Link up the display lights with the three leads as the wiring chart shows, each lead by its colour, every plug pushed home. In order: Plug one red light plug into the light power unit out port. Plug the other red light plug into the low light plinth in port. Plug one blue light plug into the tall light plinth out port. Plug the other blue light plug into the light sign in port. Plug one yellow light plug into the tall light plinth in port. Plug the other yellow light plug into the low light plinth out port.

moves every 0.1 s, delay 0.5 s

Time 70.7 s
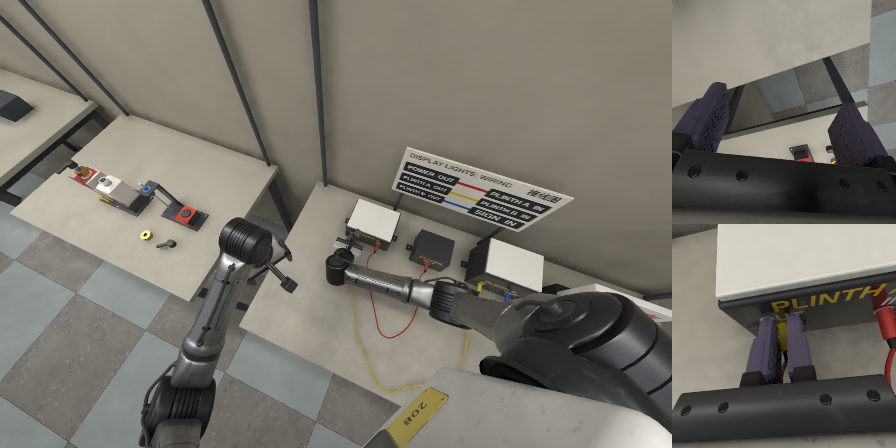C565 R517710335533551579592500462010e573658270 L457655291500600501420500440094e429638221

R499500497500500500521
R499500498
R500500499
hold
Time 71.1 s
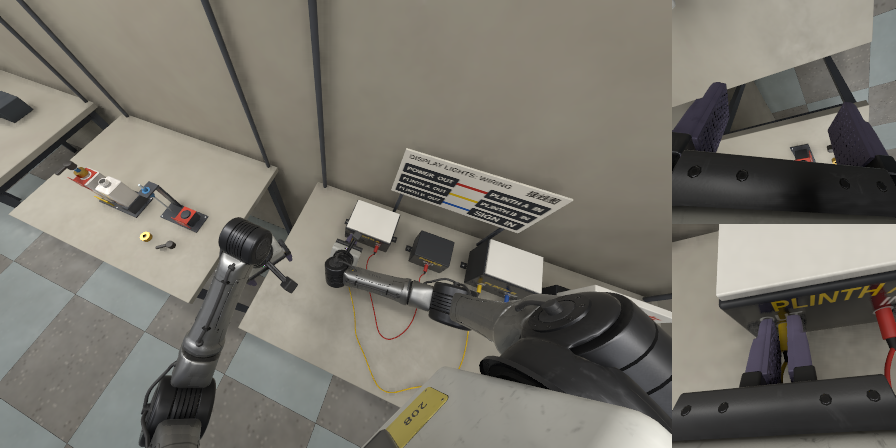C564 R517709334533550580592500462011e572659269 L457655291500600501420500440094e429638221

R500499499
R500496498
R499490495
R497483491
R496476487
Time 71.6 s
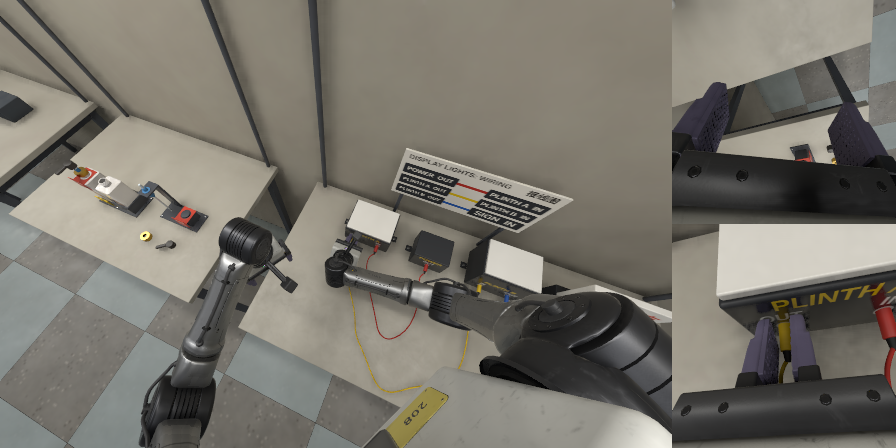C564 R517709334533550580592500462029e573659270 L457655291500600501420500440094e429638221

R497471484
R499469481
R500469479
R501470477
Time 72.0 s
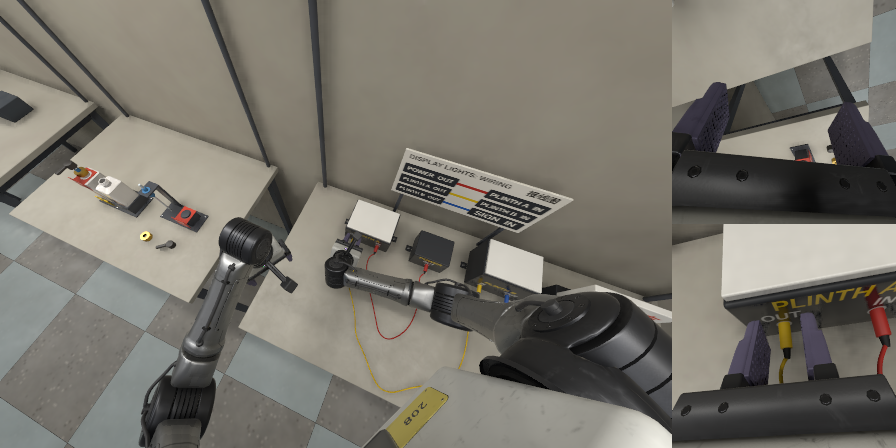C564 R517705332533550580592500462032e574659269 L457655291500600501420500440094e429638221

R503474475
R503482478e505502484
R502490483e501503479
R501495490e499502484
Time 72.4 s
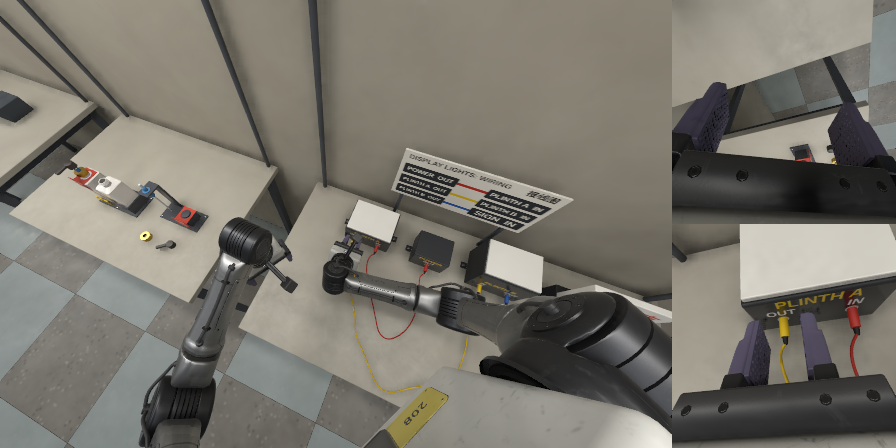C564 R516693325533550580592500462032e578659266 L457655291500600501420500440094e429638221

R500498494
hold
hold
hold
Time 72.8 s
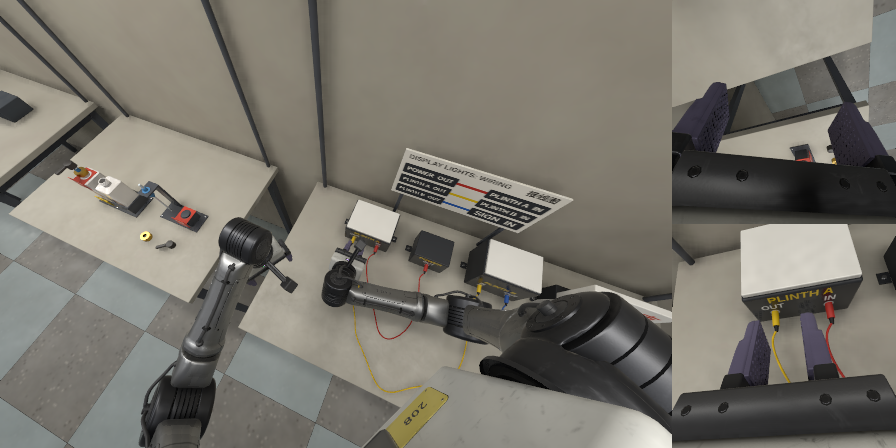C564 R517685316533550580592500462032e580660260 L457655291500600501420500440094e429638221

hold
hold
hold
hold
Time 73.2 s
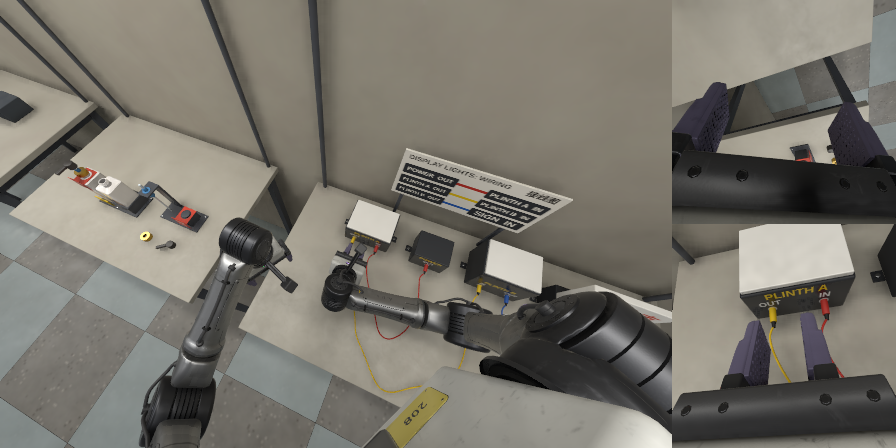C564 R517685314533550580592500462032e580660258 L457656291500600501420500440094e429638221

hold
hold
hold
hold
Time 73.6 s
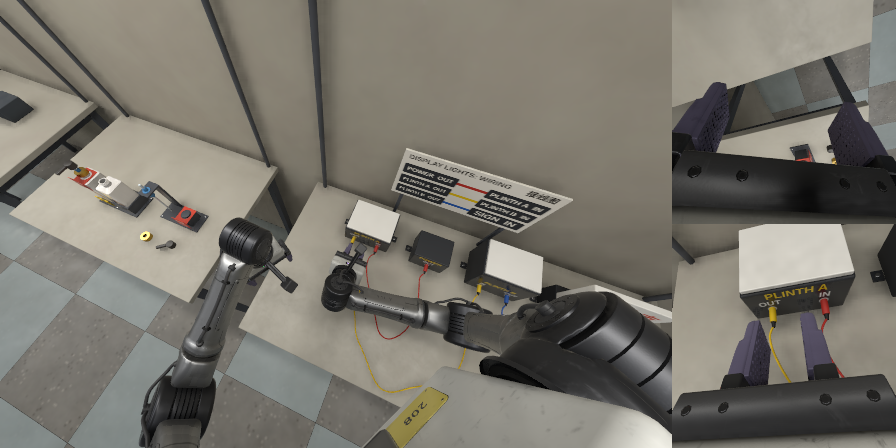C564 R517685314533550580592500462032e580660258 L457656291500600501420500440094e429638221

hold
hold
hold
hold
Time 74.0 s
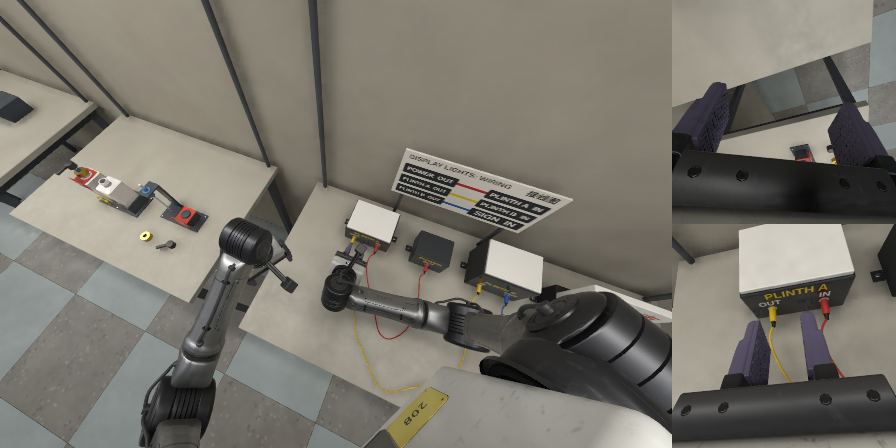C564 R517685314533550580592500462032e580660258 L457656291500600501420500440094e429638221

done
